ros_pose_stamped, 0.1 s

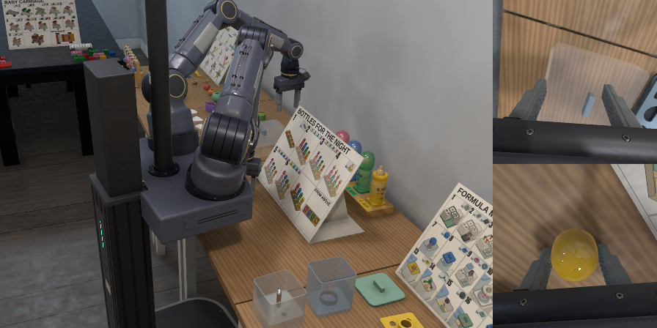R 284 92 19, 0 0 -100, 73 -69 0, 55. L 597 313 190, 0 -1 -100, -100 -4 0, 69. Base. Camera -496 -1266 954, 44 76 -47, 87 -49 3
right_pose: {position: {x: 0.2845, y: 0.0918, z: 0.0188}, orientation: {x: 0.918, y: 0.397, z: 0.000, w: 0.002}}
right_gripper: {position: 0.0553}
left_pose: {position: {x: 0.5971, y: 0.3130, z: 0.1898}, orientation: {x: 0.720, y: -0.694, z: 0.002, w: 0.002}}
left_gripper: {position: 0.0689}
base: {forward: 0.0000, left: 0.0000, turn_left: 0.000}

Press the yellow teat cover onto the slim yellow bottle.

right_pose: {position: {x: 0.2847, y: 0.0918, z: 0.0222}, orientation: {x: 0.918, y: 0.397, z: 0.000, w: 0.002}}
right_gripper: {position: 0.0469}
left_pose: {position: {x: 0.5972, y: 0.3129, z: 0.1899}, orientation: {x: 0.720, y: -0.694, z: 0.002, w: 0.002}}
base: {forward: -0.0001, left: 0.0000, turn_left: 0.000}
